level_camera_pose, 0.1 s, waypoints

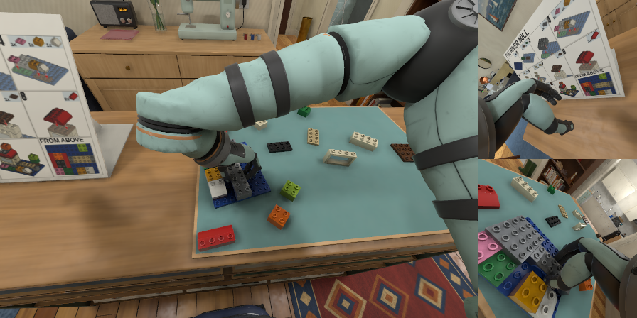R 13 315 214, 1 100 -2, 94 0 35, 27, tips 13 19 104, 17 58 105, 4 58 105. L -356 196 139, 0 100 0, 74 0 -67, 44, tips 12 -11 104, 18 -67 105, 3 -67 105. Base. Head -9 32. Camera 347, 4 77 64, 100 -5 0
R503579304501600498594500535027t500500500i500500500m500500500 L411549285500600500574500433044t500500500i500500500m500500500 B500500500 E500500

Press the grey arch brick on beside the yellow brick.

R503578304500600498593501536033t500496500i500504500m500504500 L411549285500600500575500433045 B500501500 E501498
